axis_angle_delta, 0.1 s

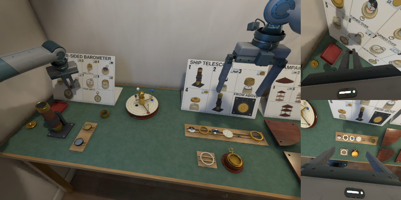R 590 -236 305, 0 0 -100, 0 -100 0, 128. L 707 589 132, 24 24 -94, 69 -72 0, 13. Base. Head 10 42. Camera 138 16 623, 73 13 -67, 17 -99 0

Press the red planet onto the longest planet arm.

right position: 0.0 0.0 0.0; rotation: 0.92 0.36 -0.15 0.1
left position: 2.7 -6.6 1.5; rotation: -0.04 0.00 -1.00 13.0; gripper: 0.0
base: 0.0 0.0 0.0
head: -0.1 0.0
